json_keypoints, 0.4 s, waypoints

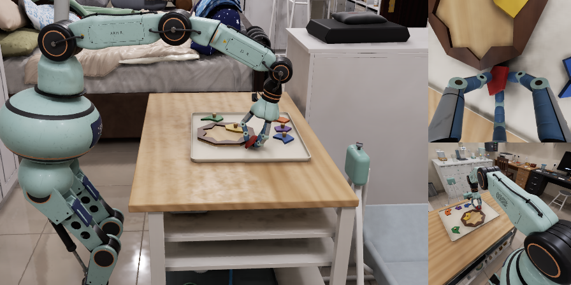R 590 -105 30, -29 6 -96, 94 -18 -29, 32, tips 0 -24 147, 21 12 147, -20 12 147. Base. Camera 368 -1632 661, 5 92 -39, 100 -5 1
{"arm": {"points": [624.6, -112.4, 144.4, 566.0, -100.7, 37.2, 614.5, -109.9, 22.1], "thumb": [0.0, -23.9, 146.6], "index": [20.8, 12.0, 146.6], "middle": [-20.4, 11.7, 146.7]}, "base": [0.0, 0.0, 0.000]}

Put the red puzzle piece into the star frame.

{"arm": {"points": [614.2, -110.2, 158.6, 555.8, -98.5, 51.3, 604.1, -107.7, 36.3], "thumb": [0.0, -23.9, 146.5], "index": [20.3, 12.4, 146.6], "middle": [-20.3, 11.5, 146.6]}, "base": [-0.2, 0.0, 0.000]}
